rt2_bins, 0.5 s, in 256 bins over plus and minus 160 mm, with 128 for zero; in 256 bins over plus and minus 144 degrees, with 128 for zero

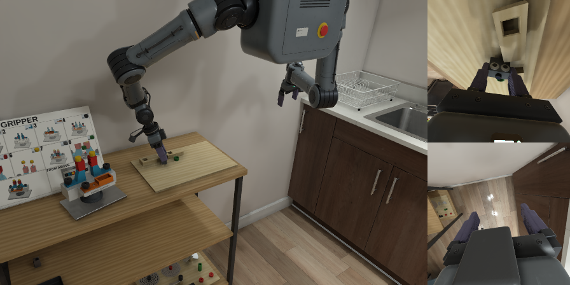R 350 -446 164, 24 -21 -95, -3 -98 21, 94. L 342 304 47, -14 -31 -94, 91 -41 0, 43. Base. Camera -788 855 775, 72 -52 -47, -57 -82 4

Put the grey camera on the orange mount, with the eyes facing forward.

0 128 128 128 128 128 128 0 114 157 159 132 129 142 165 128 128 128
